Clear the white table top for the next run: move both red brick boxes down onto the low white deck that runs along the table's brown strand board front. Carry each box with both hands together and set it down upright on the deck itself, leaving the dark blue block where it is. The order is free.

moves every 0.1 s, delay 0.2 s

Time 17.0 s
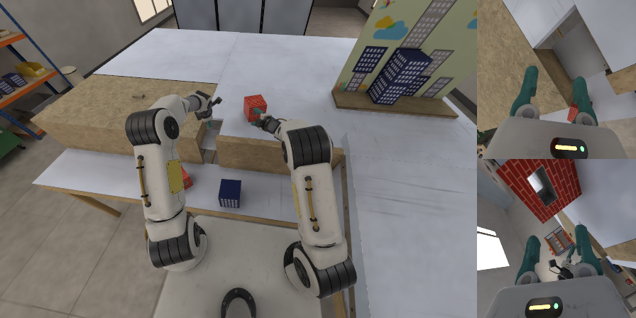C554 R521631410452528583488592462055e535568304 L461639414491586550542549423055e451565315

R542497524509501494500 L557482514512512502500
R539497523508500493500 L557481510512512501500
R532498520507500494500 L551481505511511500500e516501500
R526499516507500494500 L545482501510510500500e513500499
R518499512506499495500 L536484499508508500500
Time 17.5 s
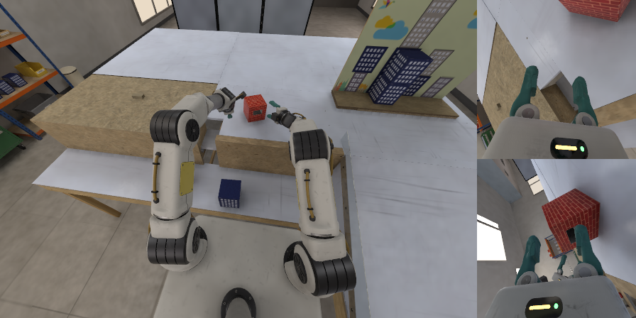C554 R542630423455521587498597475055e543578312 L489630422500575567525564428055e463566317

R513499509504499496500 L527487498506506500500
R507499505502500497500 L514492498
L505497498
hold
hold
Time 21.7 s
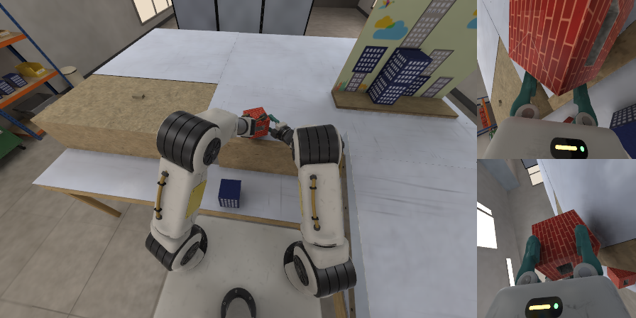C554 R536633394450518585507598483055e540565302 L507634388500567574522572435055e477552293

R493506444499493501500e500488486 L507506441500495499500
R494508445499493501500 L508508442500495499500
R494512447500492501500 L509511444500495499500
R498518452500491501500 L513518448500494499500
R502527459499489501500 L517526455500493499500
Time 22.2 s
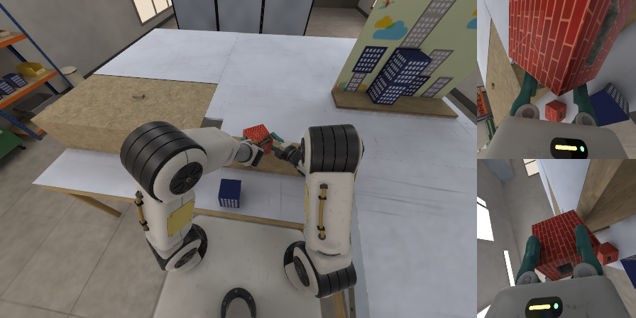C554 R536636368444518581508598484055e541558296 L507637359494567574528572437055e473547281

R506539474499488502500 L522538469500492499500
R509548488499488502500 L526547483500491499500
R509554495499489501500 L526552490500491499500
R508555494498490501500 L524554490500492499500e555536514
R505554490498492501500 L520553489500494499500e553539503
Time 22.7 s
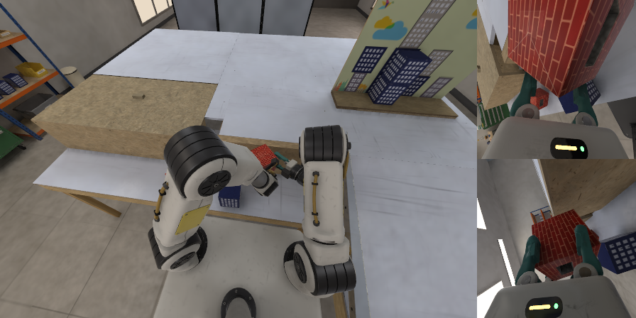C554 R542656358432517571510598486055e547575311 L515657344482568571537572441055e489554286

R502552488499493501500 L517551488501496499500e549541497
R500549490499495501500 L514548491501497499500e539541500
R498547492498496501500 L511545494501498499500
R496543494498497501500 L509541497500499499500
R495538495 L508537499e522534499
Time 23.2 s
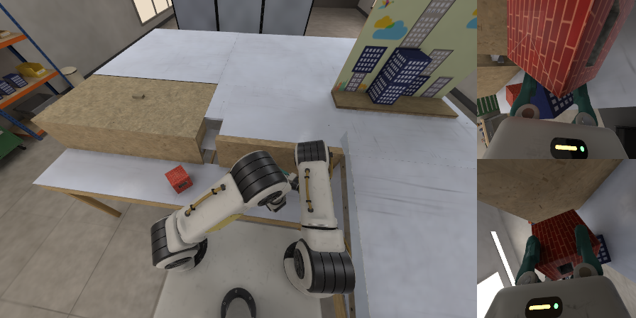C554 R547681355426517565511599487055e553599320 L521682339475568569542572445055e510573288

R494533495498498500500 L507532500501500498500
R494528495 L506527500501500498500
R493524496 L505522501
R493519497 L505518502
R493514497 L505513502
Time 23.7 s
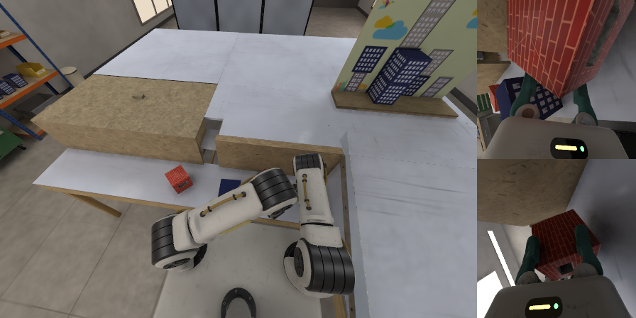C554 R547697354425518563512598487055e557615321 L522698338474568569543572445055e518588288

R494510496499499501500 L505509502e501510507
R494505496 L504504502
R495502498 L503501501
R498501501 L499500498
R504501504 L494500495
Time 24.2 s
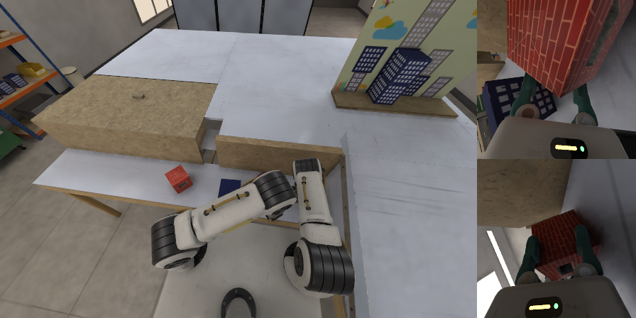C554 R547702355425518563512598487055e558619321 L522702338475568569543572445055e519591289

R509499507 L489500492
R512499508 L487499490
R508499506 L491499492
R503499502 L495499496
hold
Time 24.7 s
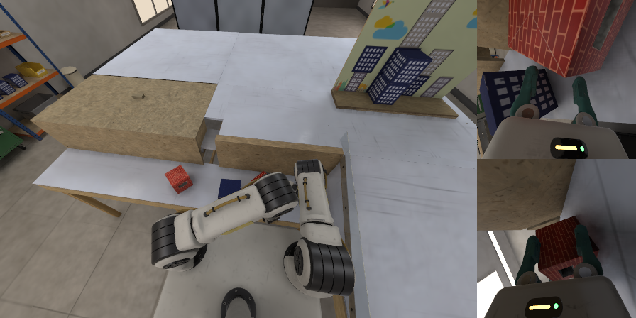C554 R551702358424518562511598486055e560620320 L518702335476568569544571445055e520590287

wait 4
R499499500
hold
hold
hold
R501486498500500500517 L499485497500500500517
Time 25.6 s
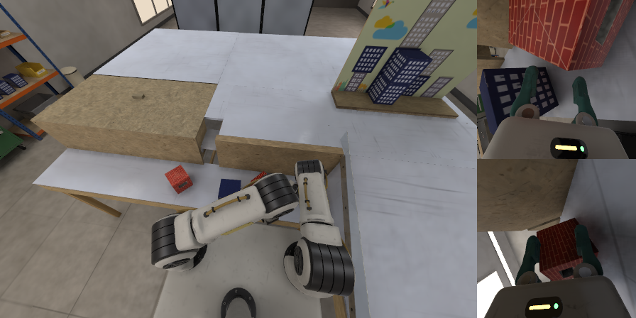C554 R551702358424518562511598486055e560620320 L518702335476568569543572445055e520590287

R504471497 L500470495
R506458496 L500455493e486461485
R506452494 L500448493e481456482
R507449494 L500444492e473454486
R507449494e499456494 L500445493e469457487
R506453495e504458490 L500449493e470464485
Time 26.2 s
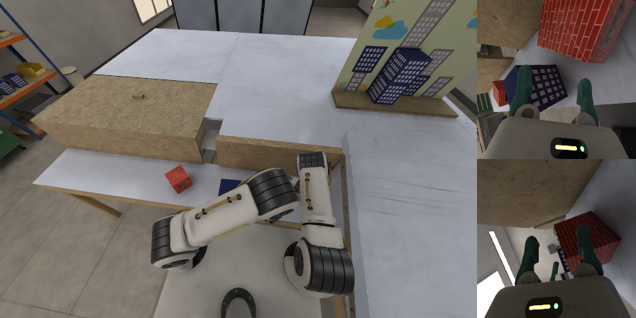C554 R554688356424518563511598486069e558607321 L518687332476568569543571445072e514576282

R506458495e504463489 L501455494e472470486
R505466496 L500463495e477478488
R503474497 L499473496e483485490
R500485498 L499484498e491492493
R499494499
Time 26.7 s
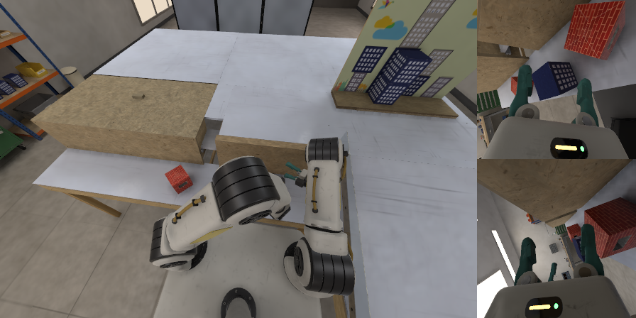C554 R558665354424518563511598486072e558586316 L519663329476568569543571445072e498557275

hold
hold
hold
hold
L499499499
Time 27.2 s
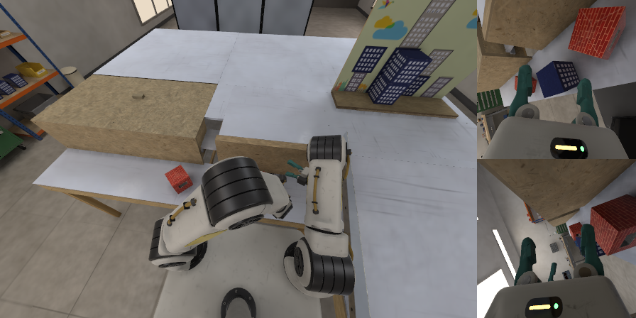C554 R558663354424518562511598486072e558585315 L519660329476568569543571445072e497557274

R499499499
hold
hold
hold
hold
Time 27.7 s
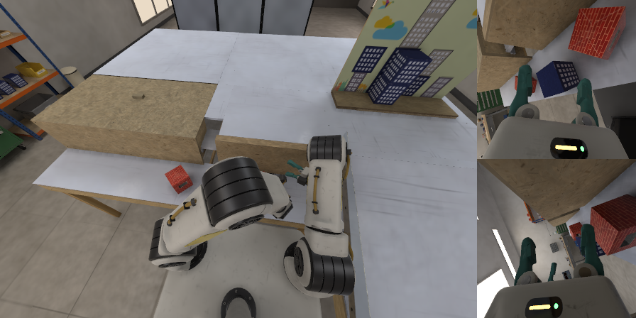C554 R558663354424518562511598486072e558585315 L519660329476568569543572445072e497557274

hold
hold
hold
hold
hold
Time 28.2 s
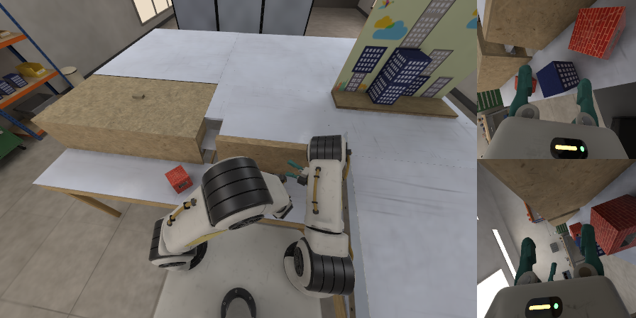C554 R558663354424518562511598486072e558585315 L519660329476568569543572445072e497557274

done
